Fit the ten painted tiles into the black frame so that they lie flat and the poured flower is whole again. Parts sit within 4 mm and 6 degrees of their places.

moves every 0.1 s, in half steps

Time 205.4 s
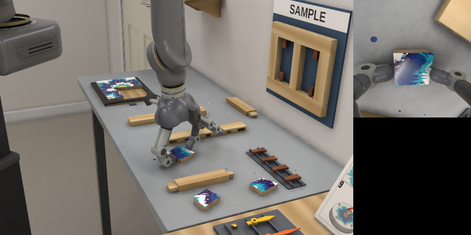C523 R504631492510599511566485574050t500463661i530626655m500535661r470626655e484465485

hold
hold
R502490501
R502478501t500500499
R500466500501500503500t500500499
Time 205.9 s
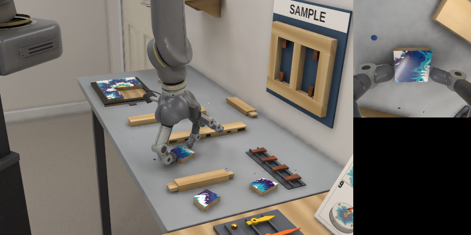C523 R505629492510599511566485574050t500463661i530626655m500535661r470626655e483463482

R501458498501502503500i500500501m500501501r500499501
R506460496501504504500t500499500i500499501
R504468499499506508500e469500397
R507472498501508511500r500499501e474504424
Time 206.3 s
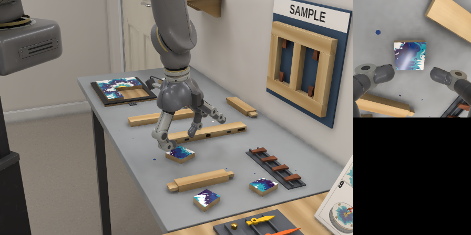C523 R505621491507599510568487572051t500463660i530625657m500536662r470626656e475459461

R505474497502510513500i500503497e480504445
R504480499502510513500i500504496e488508458
R506492500501510515500e500520462
R507506498501508515500e509528472
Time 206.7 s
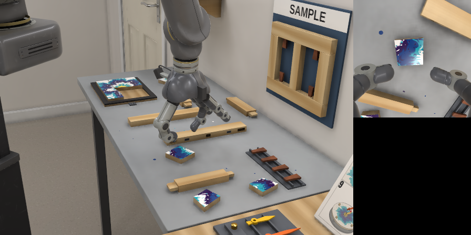C523 R506616491497599511575495566051t500462661i530622659m500536662r470625657e473461451

R504516499501506511500
R499518502
R499510502499500502500
R500502500
